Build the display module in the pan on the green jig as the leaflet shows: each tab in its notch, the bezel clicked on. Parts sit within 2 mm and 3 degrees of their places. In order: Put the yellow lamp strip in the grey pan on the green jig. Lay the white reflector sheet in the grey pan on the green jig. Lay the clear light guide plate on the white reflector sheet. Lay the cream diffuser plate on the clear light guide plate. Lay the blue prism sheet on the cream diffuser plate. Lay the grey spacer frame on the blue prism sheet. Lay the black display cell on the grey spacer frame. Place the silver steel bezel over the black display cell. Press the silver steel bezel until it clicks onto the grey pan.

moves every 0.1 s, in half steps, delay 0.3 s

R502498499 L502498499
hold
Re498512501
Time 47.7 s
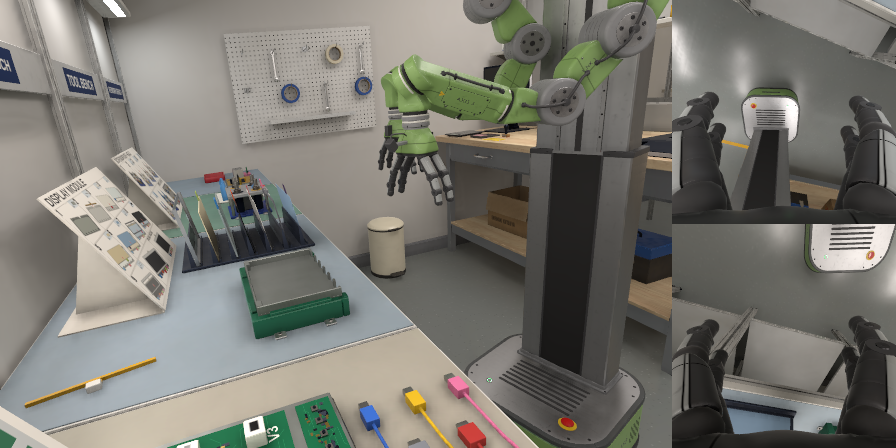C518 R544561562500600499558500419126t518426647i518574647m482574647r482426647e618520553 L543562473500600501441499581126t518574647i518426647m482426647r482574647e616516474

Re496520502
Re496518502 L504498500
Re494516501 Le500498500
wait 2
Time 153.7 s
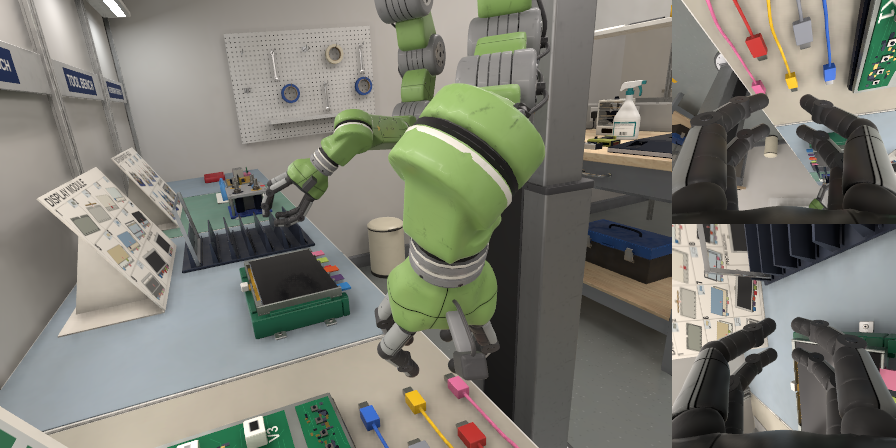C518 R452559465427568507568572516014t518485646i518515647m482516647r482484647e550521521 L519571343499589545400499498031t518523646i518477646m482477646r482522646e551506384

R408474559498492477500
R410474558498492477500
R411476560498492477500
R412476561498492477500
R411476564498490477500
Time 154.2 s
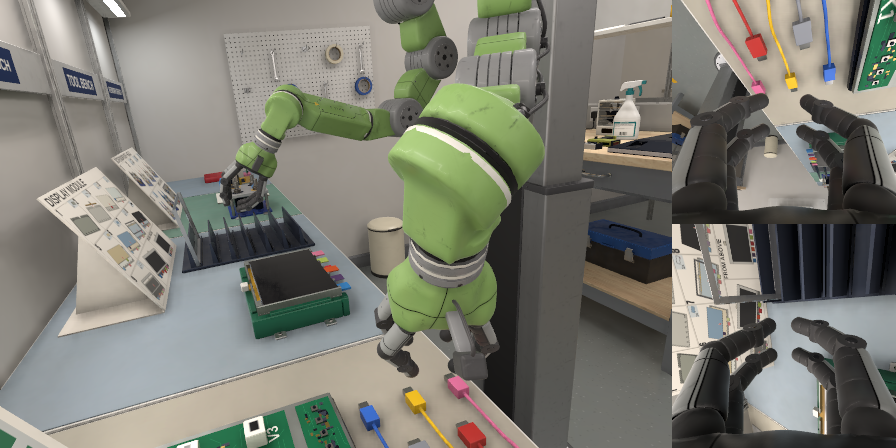C518 R428554479444583500581555520014t518485646i518515647m482516647r482484647e534518511 L519571343499589545400499498031t518523646i518477646m482477646r482522646e551506384

R411478564498490477500
R413480563499492478500
R413480563499492478500
R416486561499492478500
R423494556500494480500
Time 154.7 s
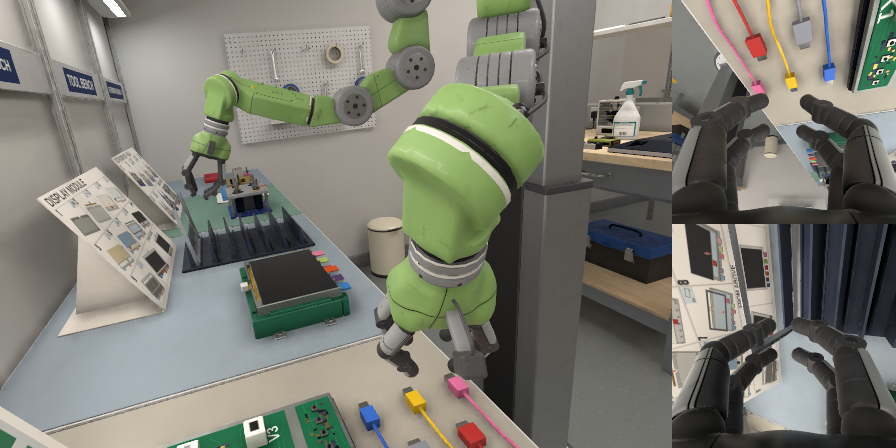C518 R403549495464593494589536527014t518485646i518515647m482516647r482484647e503505510 L519571343499589545400499498031t518523646i518477646m482477646r482522646e551506384

R438508547501496484500
R457524536502500490500
R477536522502500495500
R496538511
R506530504
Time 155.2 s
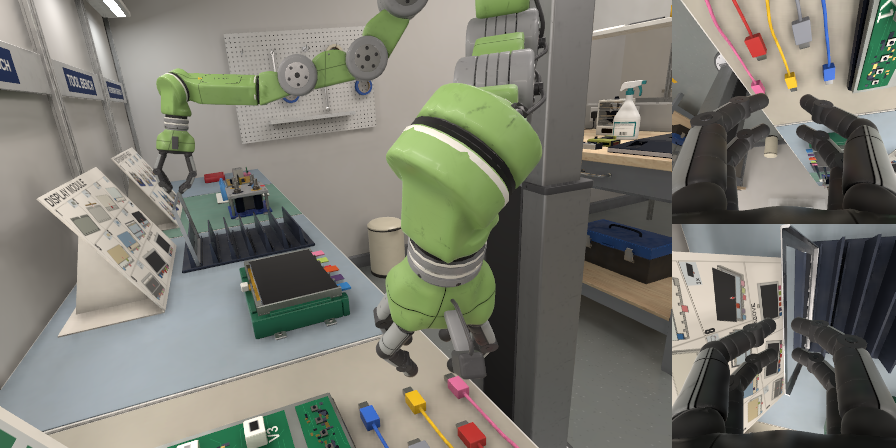C518 R385550508482598492593520531014t518485646i518515647m482516647r482484647e475484516 L518571344499589545400499498031t518523646i518477646m482477646r482522646e551506384

hold
hold
hold
hold
hold
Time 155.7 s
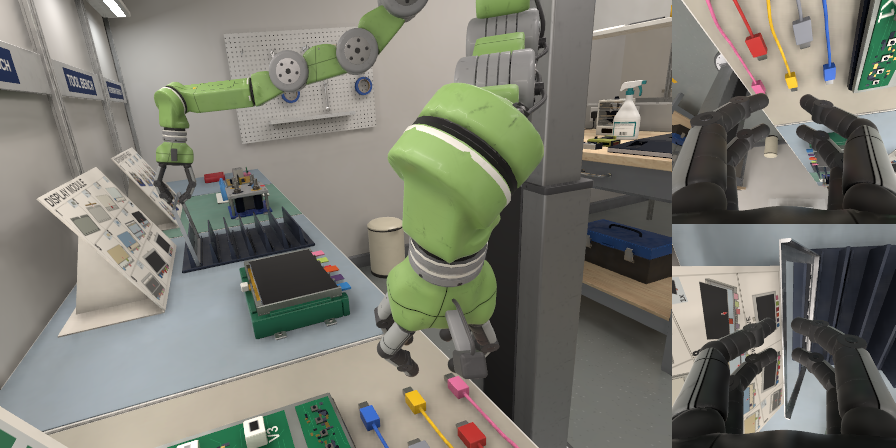C518 R384556510482598493593519531014t518485646i518515647m482516647r482484647e473484516 L519571344499589545400499498031t518523646i518477646m482477646r482522646e551506384

hold
hold
R504498500
hold
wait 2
R504500503t500504500i500495500m500495500r500506500
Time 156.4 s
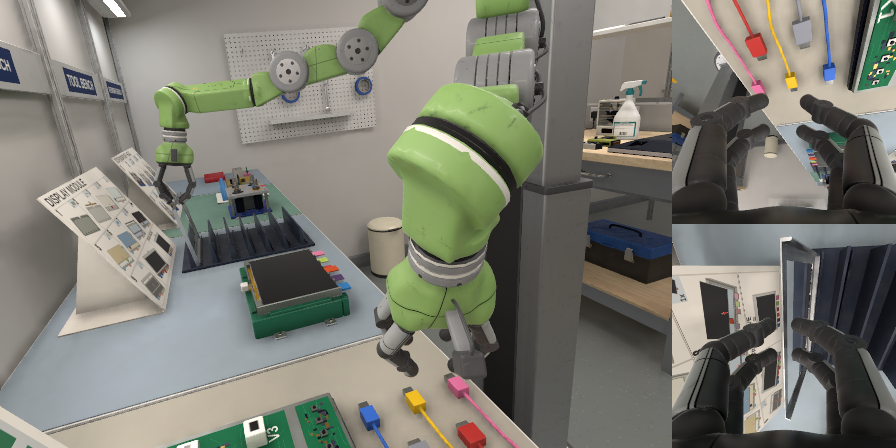C518 R384556510482598493593519531014t518485646i518515647m482516647r482484647e474485516 L519571344499589545400499498031t518523646i518477646m482477646r482522646e551506384

R504502505
R504502505t500504501i500494500m500495500r500506500
R504502503t500504501i500494500m500494500r500506500
Rt500505500i500494500m500494500r500506500
Rt500506500i500495500m500494500
Rt500507497i500490496m500491496r500510495
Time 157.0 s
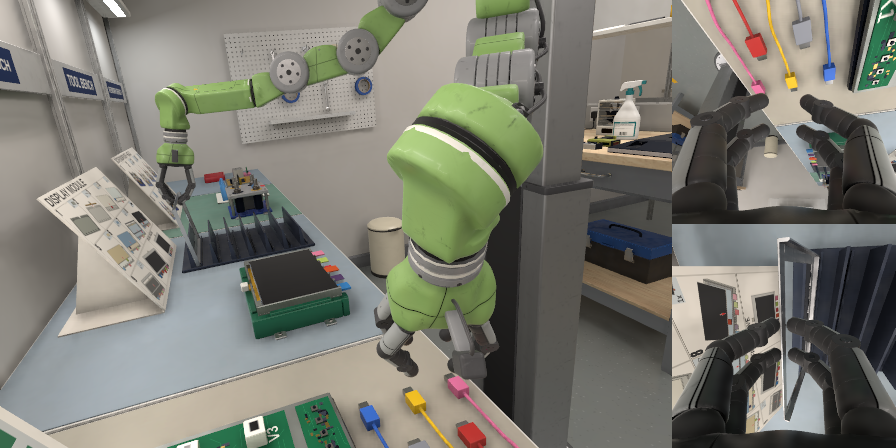C518 R384557510482598493593519531003t518490647i518509647m482510647r482491647e474485516 L519571344499589545400499498031t518523646i518477646m482477646r482522646e551506384

Rt500518489i500473483m500474484r500527483
Rt500528480i500460469m500461470r500540469
R505496502t500530478i500458466m500460467r500542465
R514488507499500503500t500530479i500460468m500461469r500542466
R527478511i500461469m500462470
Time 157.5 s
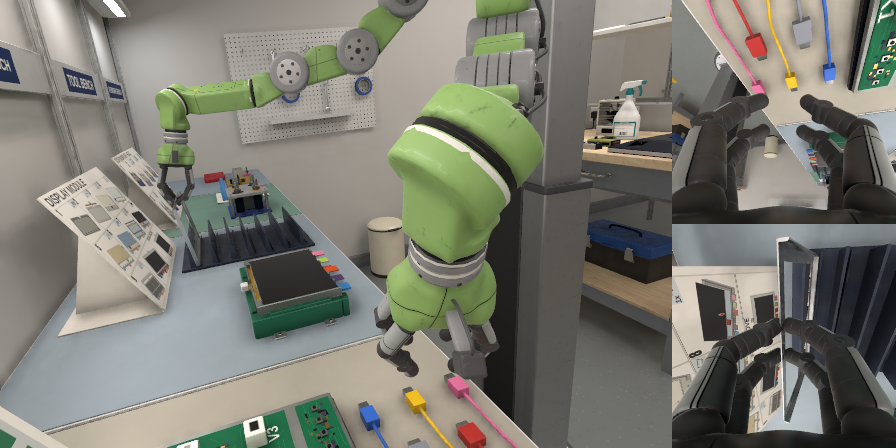C518 R384557510482598493593519531000t518494646i518505646m482505645r482494647e474485516 L519571344499589545400499498031t518523646i518477646m482477646r482522646e551506384

R544470513500502504500m500462471
R555460514499502507500
R570452512494500511500
R579446503492500517500
R584452481493500519500
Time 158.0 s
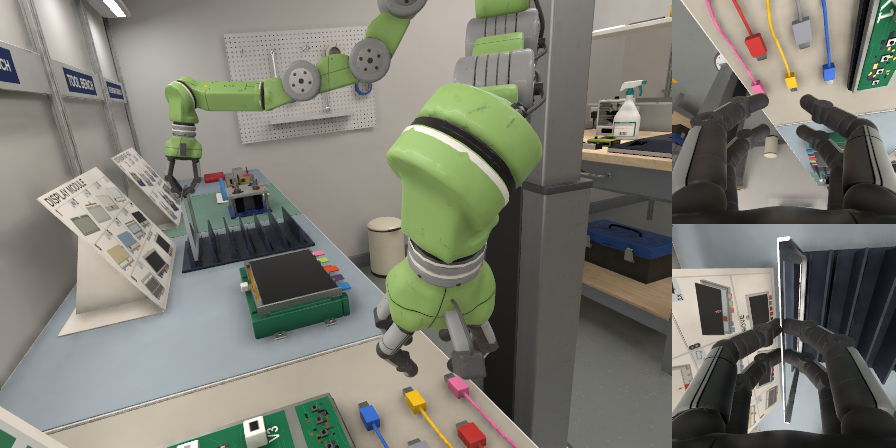C518 R392551513478597493593523530000t518495646i518505645m482505645r482494646e485493517 L519571344499589545400499498031t518523646i518477646m482477646r482522646e551506384

R582462457494500516500
R572480433495500513500
R561494418495500509500
R557502414494500507500
R557504414495498509500
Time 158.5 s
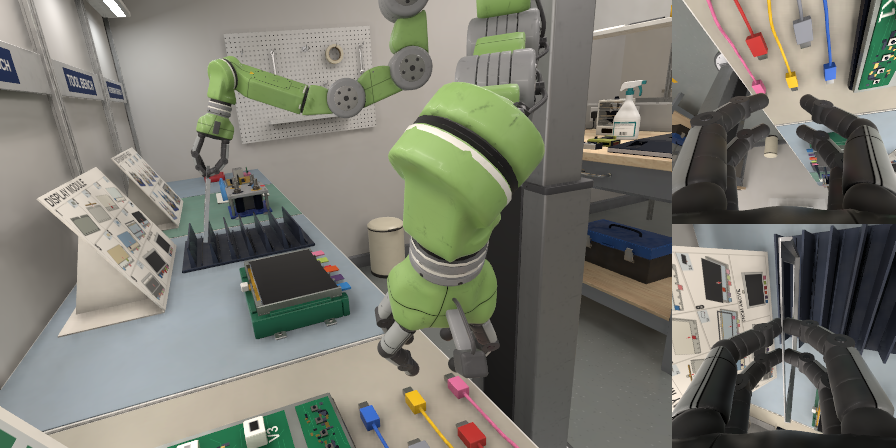C518 R412539505462592488587539529000t518495645i518505645m482505645r482494646e511505515 L519571344499589545400499498031t518523646i518477646m482477646r482522646e551506384

R560502412497498508500e559514485
R560500412497500508500
R560502412495500509500
R559506415494500510500
R560510421493500514500
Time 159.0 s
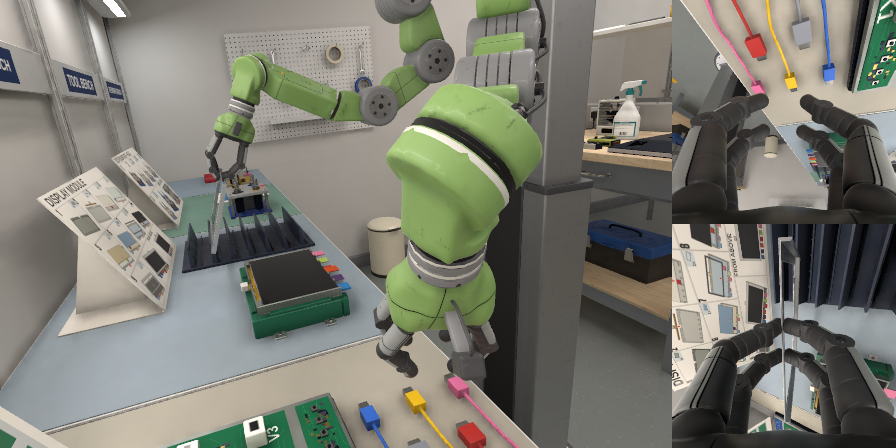C518 R428540480455588486584547528000t518495645i518505645m482505645r482494646e527510511 L519571343499589545400499498031t518523646i518477646m482477646r482522646e551506384

R565516427493498519500
R576524436491498524500
R585530445489500529500
R586534457487500533500
R582538468488498535500
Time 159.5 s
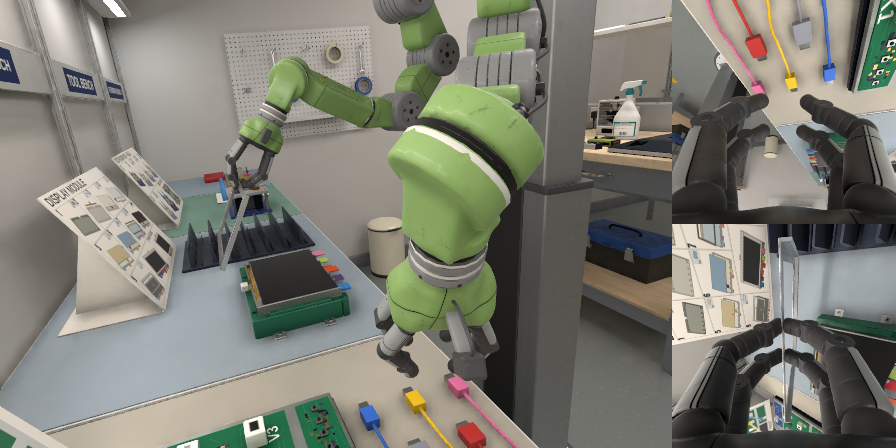C518 R445543459442579481575561525000t518495646i518505645m482505645r482494646e543516514 L519571343499589545400499498031t518523646i518477646m482477646r482522646e551506384

R576540473488498535500
R571542473488498535500
R563544475488500535500
R553546477487500533500
R546544481487498533500
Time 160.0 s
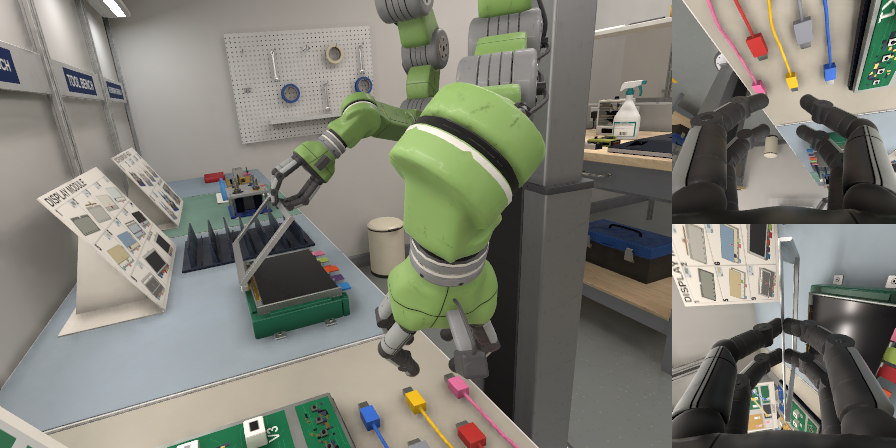C518 R466552449420555474552584518000t518495646i518505645m482505645r482494646e556521533 L519571343499589545400499498031t518523646i518477646m482477646r482522646e551506384

R540540481488498532500
R533536485489500529500
R526532490490500527500
R521524492492500521500
R515516495496500515500
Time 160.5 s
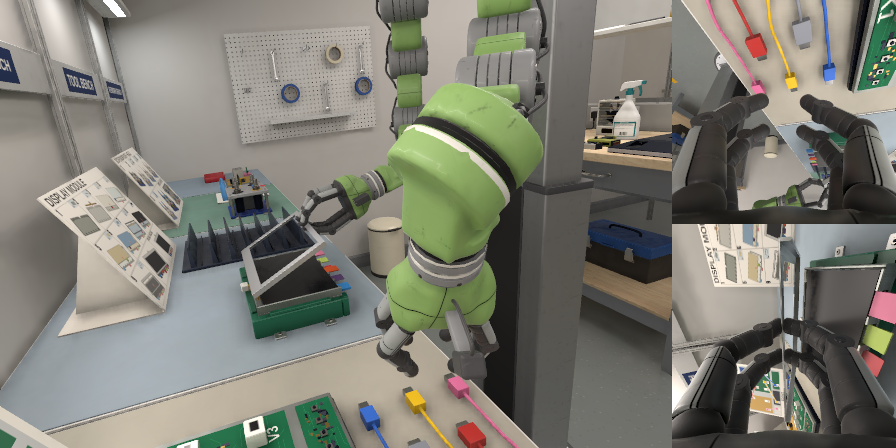C518 R478562443408526470525596508000t518495646i518505645m482505645r482494646e549526536 L519571343499589545400499498031t518523646i518477646m482477646r482522646e551506384

R508508498497500508500
hold
hold
hold
hold
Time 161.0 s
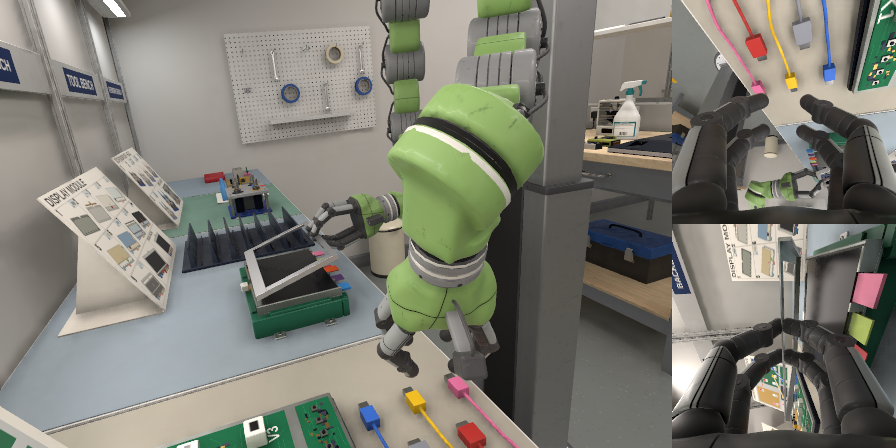C518 R481566441406514469513599504000t518495646i518505645m482505645r482494646e547528533 L519571343499589545400499498031t518523646i518477646m482477646r482522646e551506384

hold
hold
R500498504
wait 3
R495506503497498499500
R488514503496498500500
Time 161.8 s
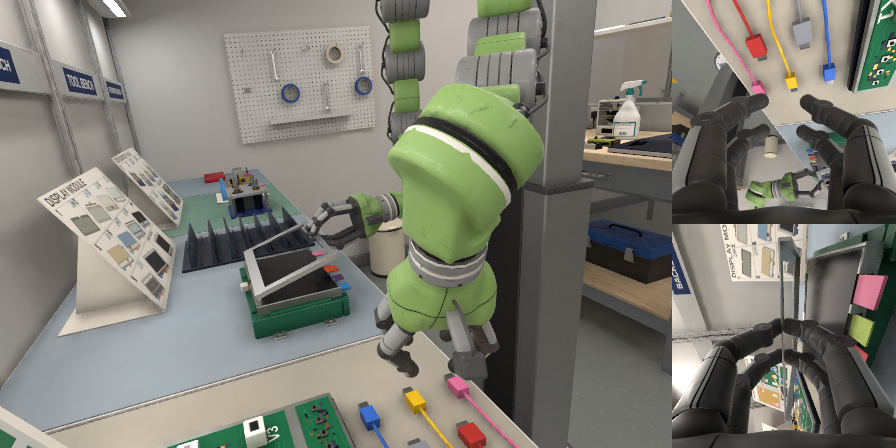C518 R481566442406514469514599504000t518495646i518505645m482505645r482494646e547528533 L519571343499589545400499498031t518523646i518477646m482477646r482522646e551506384

R491518504496498500500i500461470m500463472r500542466
R497518504
R501512502
R502504499
R504504498503500501500
